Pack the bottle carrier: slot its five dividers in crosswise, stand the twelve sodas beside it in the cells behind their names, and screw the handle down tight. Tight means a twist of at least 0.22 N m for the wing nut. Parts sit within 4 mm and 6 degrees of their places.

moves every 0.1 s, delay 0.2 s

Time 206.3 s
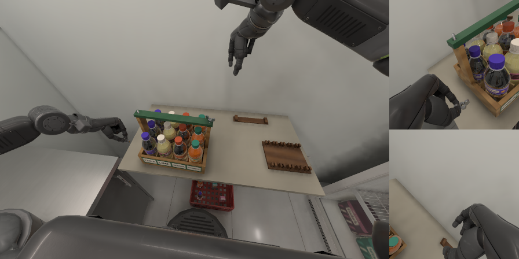C549 R532547361499600500492500600026t515518624i515576625m506543574r490540566l479539559e599523296 L426607334524597490459500409000t515460624i516446625m506456565r491459558l479460552e364548250 E507550

L507467505500520500500
L507467504500520500500t502492497r500499499l500499499
L508468504500519500500
L509468505500519500500
L512469507500519500500e509497533
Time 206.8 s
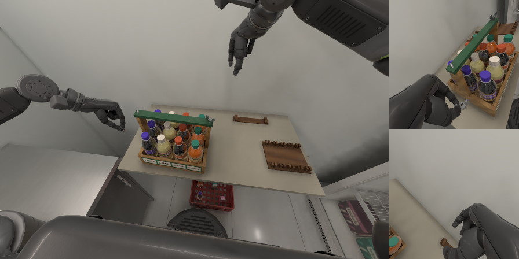C549 R532547361499600500492500600026t515518624i515576625m506543574r490540566l479539559e599523296 L428591336519597482430500428000t515460624i516446625m506455563r490458556l478459551e365550259 E507550

L514471510500520500500e512494535
L518474512500520500500
L521479513499519500500
L524484514499518500500
L527489514500518500500
